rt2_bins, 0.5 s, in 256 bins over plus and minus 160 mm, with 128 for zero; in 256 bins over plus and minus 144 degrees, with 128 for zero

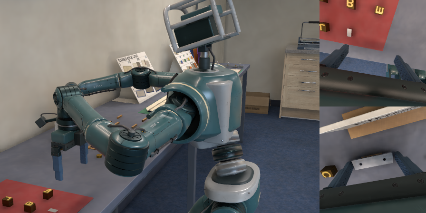R 611 -64 15, 0 0 -100, -1 -100 0, 100. L 311 388 115, 0 0 -100, -2 -100 0, 109. Base. Camera -267 1193 557, 35 -90 -26, -93 -36 0

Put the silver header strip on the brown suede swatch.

0 128 128 134 128 128 128 77 128 128 128 128 128 128 2 128 128 128
